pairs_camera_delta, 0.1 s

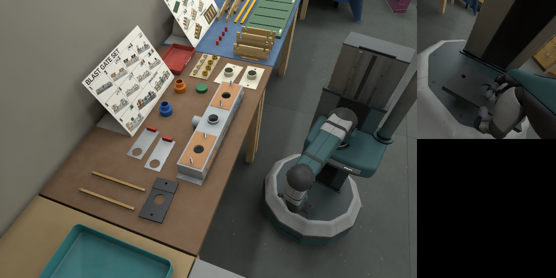R 472 344 1606, -5 51 86, 79 -51 35, 10, tips 18 29 107, 20 63 109, 6 45 63. Base. Camera 1801, -4 -63 -78

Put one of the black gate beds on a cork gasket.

position x=-9 y=+3 z=-16 rotation rx=+0.0 ry=-0.3 rz=-0.4 grip=-10 thumb thumb_x=+1 thumb_y=+12 thumb_z=-6 index index_x=+1 index_y=-14 index_z=-8 middle middle_x=+0 middle_y=+0 middle_z=+0 | base forward=+0 left=+0 turn_left=+0.0
